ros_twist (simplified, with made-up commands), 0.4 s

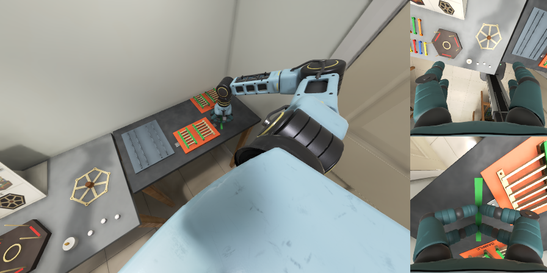R 371 -466 846, 0 0 -100, 72 69 0, 1, tips 19 -8 108, 19 9 108, -19 8 108, -19 -9 108. L 533 248 1180, 0 0 -100, 0 -100 0, 112, tips 19 66 131, 19 -66 131, -19 -66 131, -19 66 131. Base. Head -47 57. Camera 102 -52 1432, 38 -40 -84, -73 -69 0

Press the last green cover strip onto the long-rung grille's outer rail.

right_twist: {linear: {x: 0.067, y: 0.099, z: -0.023}, angular: {x: 0.00, y: -0.02, z: 0.95}}
right_gripper: {position: 0.000}
right_thumb: {thumb_x: 0.000, thumb_y: 0.000, thumb_z: 0.000}
right_index: {index_x: 0.000, index_y: 0.000, index_z: 0.000}
right_middle: {middle_x: 0.000, middle_y: 0.000, middle_z: 0.000}
right_ring: {ring_x: 0.000, ring_y: 0.000, ring_z: 0.000}
left_twist: {linear: {x: 0.000, y: 0.001, z: 0.000}, angular: {x: 0.00, y: 0.00, z: 0.00}}
left_gripper: {position: 0.112}
left_thumb: {thumb_x: 0.000, thumb_y: 0.000, thumb_z: 0.000}
left_index: {index_x: 0.000, index_y: 0.000, index_z: 0.000}
left_middle: {middle_x: 0.000, middle_y: 0.000, middle_z: 0.000}
left_ring: {ring_x: 0.000, ring_y: 0.000, ring_z: 0.000}
cmd_vel: {linear: {x: 0.000, y: 0.000}, angular: {z: 0.000}}
head: {pan: 0.00, tilt: 0.00}
